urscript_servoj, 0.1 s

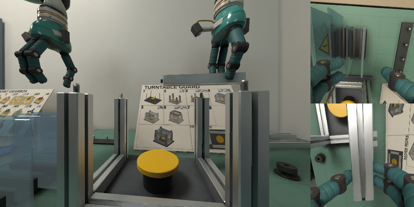R joints 121 64 -64 101 -68 104 -110, 460 -136 241, 1 4 -100, 100 -1 1, 23, tips 0 -20 145, 12 20 146, -12 20 146. L joints 139 90 -95 105 -64 98 43, 448 315 237, 1 0 -100, 100 1 1, 56, tips 0 37 145, 12 -35 146, -12 -36 147. Torso joints 419. Base. Head 6 0. Camera 191 9 173, 100 10 0, 10 -100 0
servoj([2.1062, 1.1104, -1.1123, 1.7658, -1.1906, 1.8121, -1.9226]) # right
rq_move(208) # right
set_thumb([0.000, -0.020, 0.145]) # right
set_index([0.012, 0.020, 0.146]) # right
set_middle([-0.012, 0.020, 0.146]) # right
servoj([2.4239, 1.5786, -1.6609, 1.8262, -1.1198, 1.7090, 0.7481]) # left
rq_move(143) # left
set_thumb([0.000, 0.037, 0.145]) # left
set_index([0.012, -0.035, 0.146]) # left
set_middle([-0.012, -0.036, 0.147]) # left
set_torso([0.419])
set_base([0.000, 0.000, 0.0000])
set_head([0.0974, 0.0020])

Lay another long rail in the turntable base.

servoj([2.1368, 0.9938, -1.1324, 1.6877, -1.2122, 1.7980, -1.8850]) # right
rq_move(238) # right
set_thumb([0.000, 0.010, 0.128]) # right
set_index([0.012, -0.006, 0.135]) # right
set_middle([-0.012, -0.007, 0.135]) # right
servoj([2.4222, 1.5781, -1.6618, 1.8257, -1.1200, 1.7074, 0.7468]) # left
rq_move(142) # left
set_middle([-0.012, -0.035, 0.147]) # left
set_base([0.000, 0.000, 0.0002])
